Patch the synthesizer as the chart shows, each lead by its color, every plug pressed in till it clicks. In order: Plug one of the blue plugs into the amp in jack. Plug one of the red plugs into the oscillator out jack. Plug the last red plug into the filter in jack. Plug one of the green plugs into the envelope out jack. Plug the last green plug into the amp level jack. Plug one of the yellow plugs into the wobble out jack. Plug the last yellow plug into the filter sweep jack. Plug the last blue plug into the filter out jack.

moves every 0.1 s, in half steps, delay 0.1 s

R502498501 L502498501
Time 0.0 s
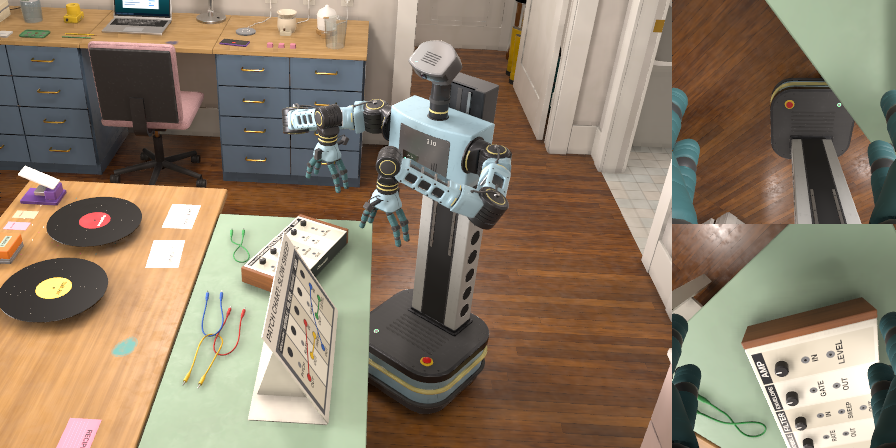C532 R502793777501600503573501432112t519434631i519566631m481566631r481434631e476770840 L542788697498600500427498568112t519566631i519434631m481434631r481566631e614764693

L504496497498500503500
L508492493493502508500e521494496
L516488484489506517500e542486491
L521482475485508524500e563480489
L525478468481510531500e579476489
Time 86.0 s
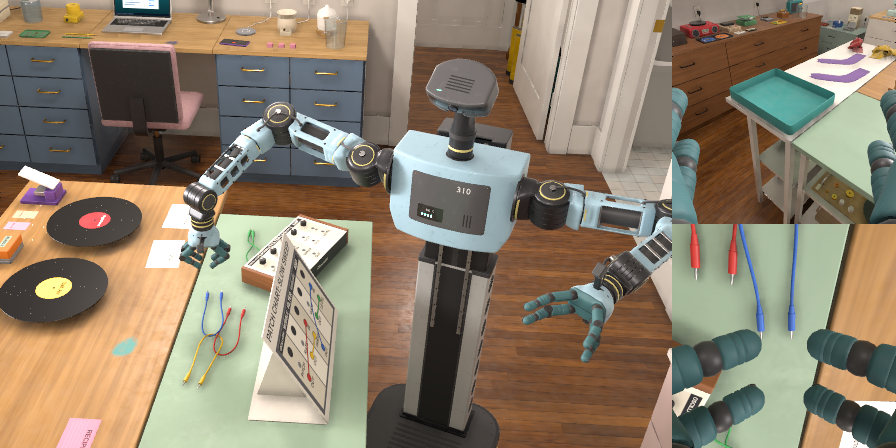C532 R421805673502600497400501495022t519481609i519519609m481519609r481481609e472717721 L611723520423514438437499578112t519566631i519434631m481434631r481566631e702723614

R515522506t500502499i500498499m500498499r500502499
R526542510t500505497i500493496m500493496r500507496
R532558513t500502499i500498499m500498499r500502499
R533568514t500504499i500495498m500495498r500505498
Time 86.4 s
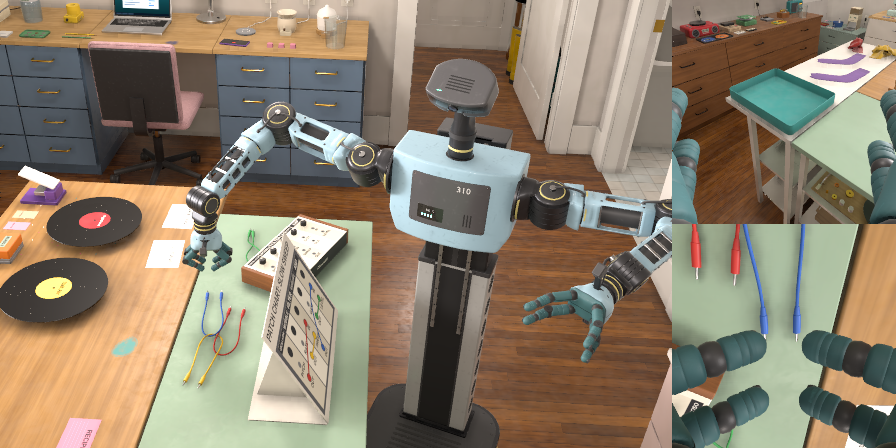C532 R424810674502600497400501495014t519485607i519515606m481515607r481485607e472717721 L610723520423514438437499578112t519566631i519434631m481434631r481566631e702723614

R532574513500498500500t500498502i500502503m500502503r500498503
R525576512
R521576507m500503502
R515576506i500501501r500499501
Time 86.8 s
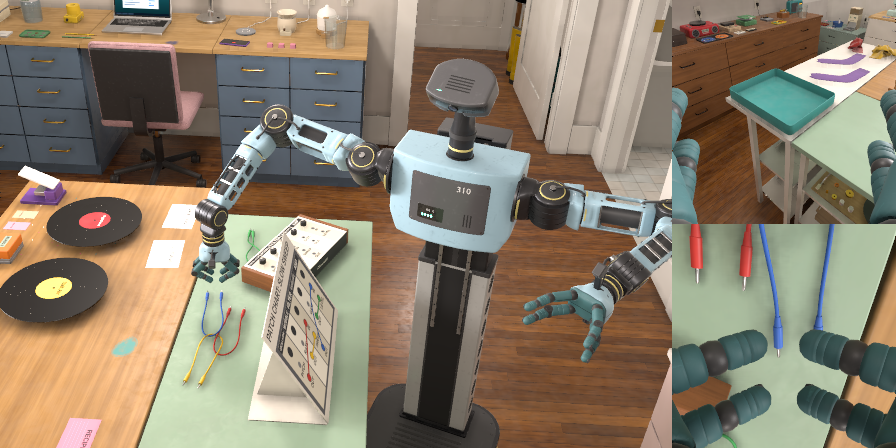C532 R428821676502600497400502494017t519483609i519516609m481516609r481484609e470719719 L610723520423514438437499578112t519566631i519434631m481434631r481566631e702723614

R510576503
R507566504
R503554502
R503534502
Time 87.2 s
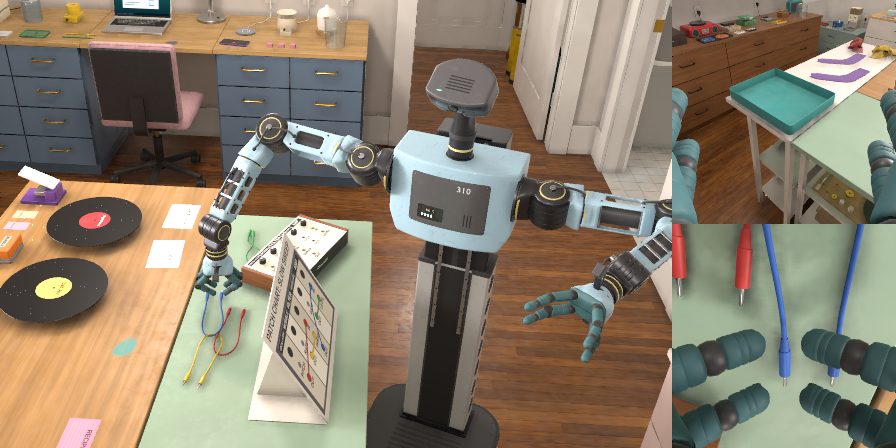C532 R429832676502600497400502494017t519483609i519517609m481517609r481484609e467723715 L610723520423514438437499578112t519566631i519434631m481434631r481566631e702723614

hold
hold
hold
hold
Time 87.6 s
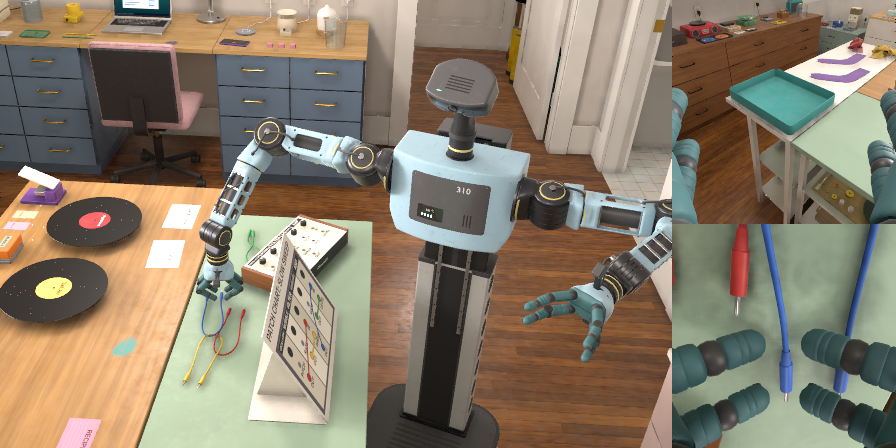C532 R429834676502600497400502494017t519483609i519517609m481517609r481484609e467724714 L611723520423514438437499578112t519566631i519434631m481434631r481566631e702723614

R500504500
R498508499
R498514499502498501500
R500518500
R500520500
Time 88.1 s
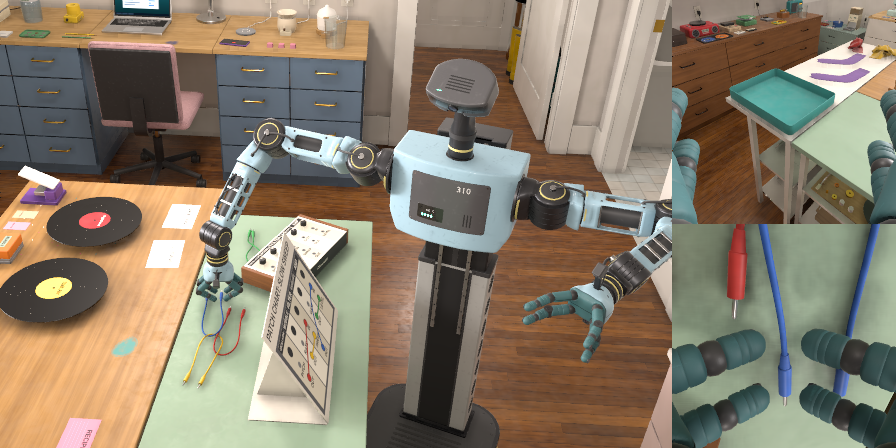C532 R429836676502600497400501493017t519483609i519517609m481517609r481484609e466726713 L610723520423514438437499578112t519566631i519434631m481434631r481566631e702723614

R501520503499500502500
R499518502
R499516502
hold
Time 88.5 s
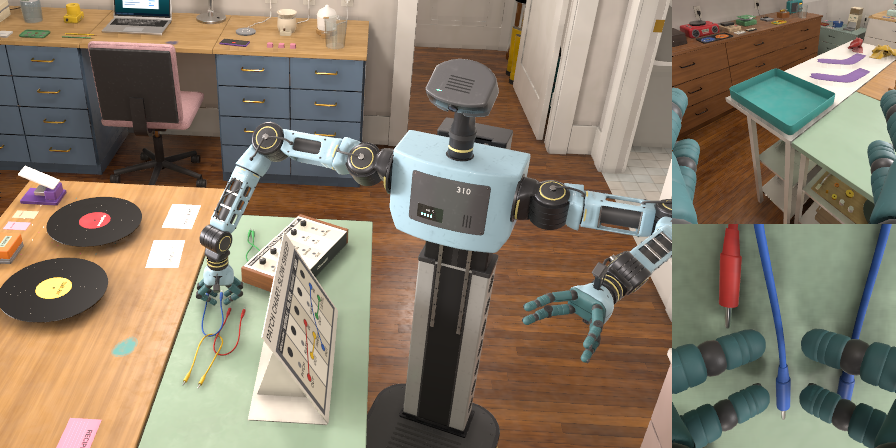C532 R429839676501600497400501493017t519483609i519517609m481517609r481484609e466727711 L610723520423514438437499578112t519566631i519434631m481434631r481566631e702723614

hold
hold
hold
Rt500505500i500495500m500495500r500505500
hold
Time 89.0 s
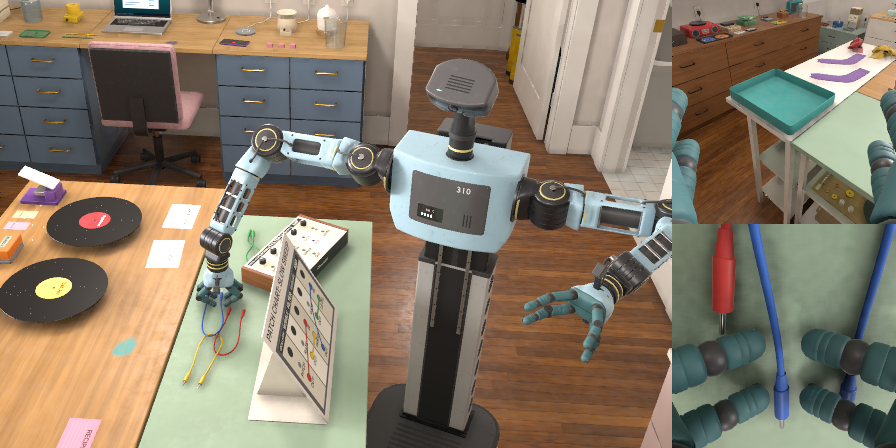C532 R428840676501600497400501493015t519484609i519516609m481516609r481484609e466728711 L610723520423514438437499578112t519566631i519434631m481434631r481566631e702723614

Rt500505500i500495500m500495500r500505500
Rt500505500i500495500m500495500r500505500
Rt500505500i500495500m500495500r500505500
Rt500505500i500495500m500497500r500505500
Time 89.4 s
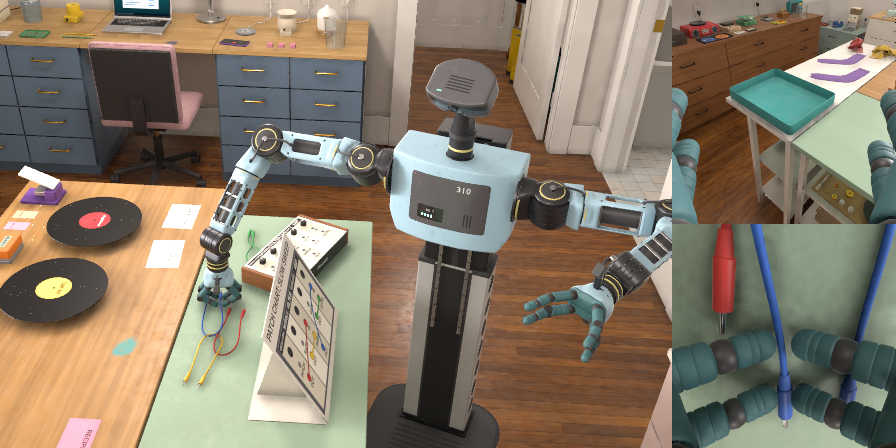C532 R428840676501600497400501493004t519490609i519510609m481511609r481490609e466727711 L610723520423514438437499578112t519566631i519434631m481434631r481566631e702723614

R502500501t500505500i500495500m500501500r500500499
Rt500506499i500494499
Rt500502498i500497498m500497498r500503498
Rt500503497i500495496m500493497r500506497
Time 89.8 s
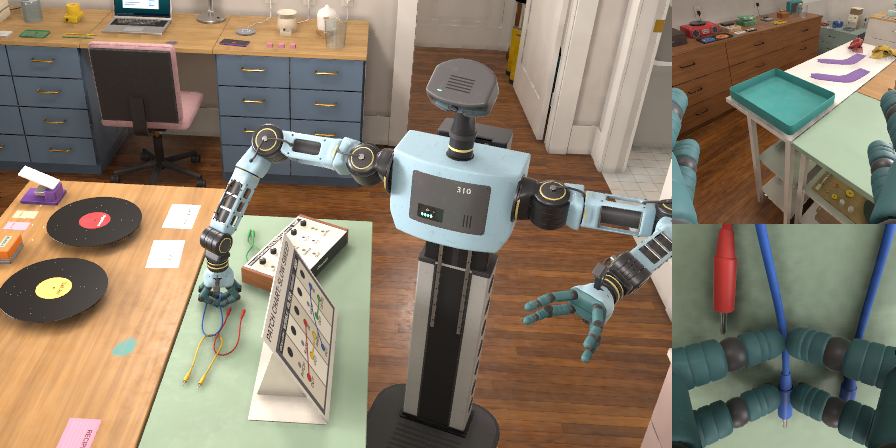C532 R429840676501600497400501493000t519493611i519508611m481511610r481490609e466727711 L611723520423514438437499578112t519566631i519434631m481434631r481566631e702723614

Rt500504496i500494495m500493497r500507497
hold
hold
hold
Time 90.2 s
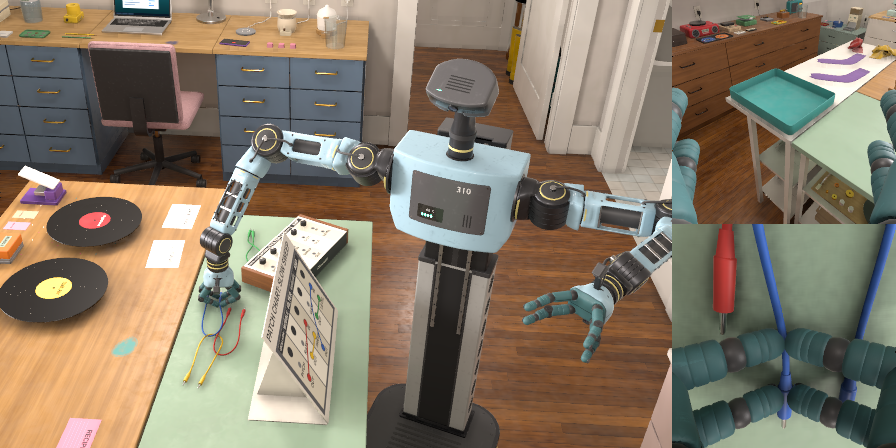C532 R429840676501600497400501493000t519493610i519508610m481510609r481492609e466727711 L611723520423514438437499578112t519566631i519434631m481434631r481566631e702723614

R502492501r500505497
R502486501
R502478501
R502476501
